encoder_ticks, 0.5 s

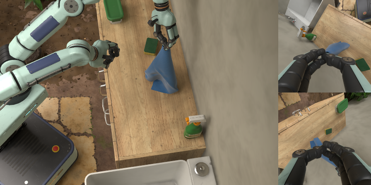R joints -53 60 16 55 -24 57 -53, 422 498 1182, 3 62 -78, -21 77 60, 0, tips 0 -5 173, 15 3 176, -15 4 176. L joints 54 33 25 43 -37 104 -76, 581 682 1182, 38 -24 -89, -92 3 -40, 0, tips 0 1 172, 15 -7 177, -15 -2 175. Torso joints 527. Camera 1002 -119 2509, -25 36 -90, 81 59 1
1446,2732,2232,2676,1777,2699,1442,0,0,-5,173,15,3,176,-15,4,176,2660,2418,2331,2532,1625,3232,1178,0,0,1,172,15,-7,177,-15,-2,175,527

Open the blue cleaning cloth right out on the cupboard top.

1446,2732,2232,2676,1777,2699,1442,0,0,-11,175,15,8,178,-15,8,178,2660,2418,2331,2532,1625,3232,1178,0,0,-17,161,15,12,167,-15,13,167,527
